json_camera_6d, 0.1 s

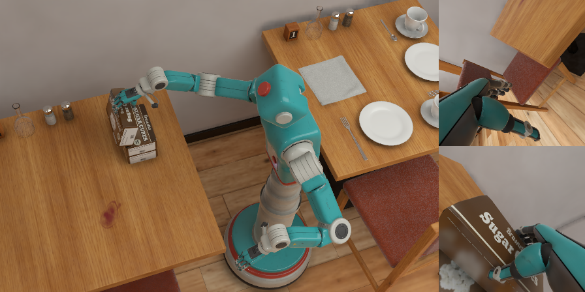R -317 -120 1944, -36 59 72, -87 6 -49, 49, tips 9 -1 82, 14 58 83, 3 58 83, -8 58 81, -18 59 71. L 92 361 1860, -5 54 84, 94 -25 22, 63, tips 10 8 81, 14 -69 82, 3 -70 83, -8 -70 80, -19 -69 68. Camera 2547, 5 -54 -84
{"right": {"position": [-0.317, -0.120, 1.944], "rotation": [0.333, 0.803, -0.495, -0.871, 0.061, -0.487], "gripper": 0.049, "thumb": [0.009, -0.001, 0.082], "index": [0.014, 0.058, 0.083], "middle": [0.003, 0.058, 0.083], "ring": [-0.008, 0.058, 0.081], "little": [-0.018, 0.059, 0.071]}, "left": {"position": [0.092, 0.361, 1.860], "rotation": [-0.332, -0.802, 0.497, 0.942, -0.255, 0.217], "gripper": 0.063, "thumb": [0.010, 0.008, 0.081], "index": [0.014, -0.069, 0.082], "middle": [0.003, -0.070, 0.083], "ring": [-0.008, -0.070, 0.080], "little": [-0.019, -0.069, 0.068]}}

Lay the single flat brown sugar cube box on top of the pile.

{"right": {"position": [-0.302, -0.124, 1.947], "rotation": [0.329, 0.805, -0.494, -0.807, -0.032, -0.590], "gripper": 0.034, "thumb": [0.008, 0.036, 0.078], "index": [0.014, 0.036, 0.080], "middle": [0.003, 0.046, 0.080], "ring": [-0.008, 0.052, 0.080], "little": [-0.018, 0.056, 0.072]}, "left": {"position": [0.093, 0.360, 1.860], "rotation": [-0.332, -0.803, 0.495, 0.942, -0.255, 0.217], "gripper": 0.063, "thumb": [0.010, 0.008, 0.081], "index": [0.014, -0.069, 0.082], "middle": [0.003, -0.070, 0.083], "ring": [-0.008, -0.070, 0.080], "little": [-0.019, -0.069, 0.068]}}
